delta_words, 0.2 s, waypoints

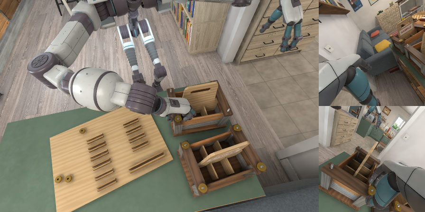R 36 610 293, 5 100 -1, 99 -4 16, 40, tips 21 28 154, 34 88 155, 9 88 154. L 477 477 605, 1 100 0, -34 0 94, 119, tips 21 14 152, 30 -130 154, 6 -130 154. Camera 1523, -6 86 50, 100 7 0

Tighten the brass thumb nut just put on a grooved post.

R away 2 ccw 22 close 1t500500500m500500500 L right 0 tipaway 0
